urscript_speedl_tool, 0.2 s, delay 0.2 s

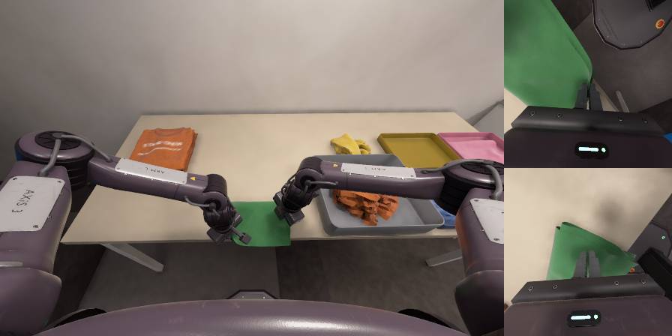R 111 646 298, -11 99 12, 47 15 -87, 4. L -82 661 233, 4 100 7, -66 8 -74, 3. Base. Head 0 50. Camera 682, 0 77 64, 100 0 0

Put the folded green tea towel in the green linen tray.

speedl(in_tool([-0.028, 0.094, -0.051, 0.15, -0.02, -0.39]), a=5) # right
rq_move(181) # right
speedl(in_tool([0.002, 0.000, -0.001, 0.00, 0.00, 0.00]), a=5) # left
rq_move(255) # left
set_base([0.000, 0.000, 0.00])
set_head([0.00, 0.00])
